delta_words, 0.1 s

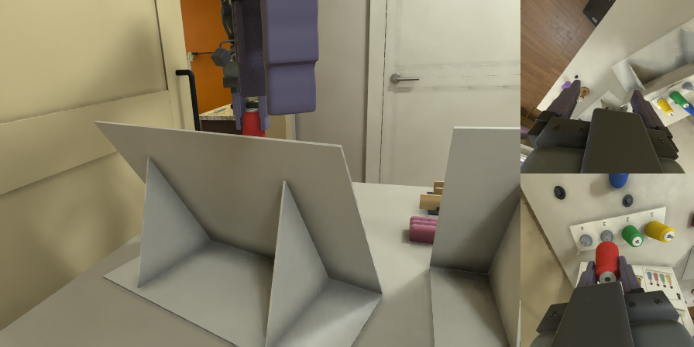R -23 138 748, 0 100 0, 93 0 -36, 42. L 5 25 275, 0 100 0, -21 0 98, 94. Base. Camera 355, -2 31 95, 100 6 0

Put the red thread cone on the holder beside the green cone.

R down 2 close 10 B500500500
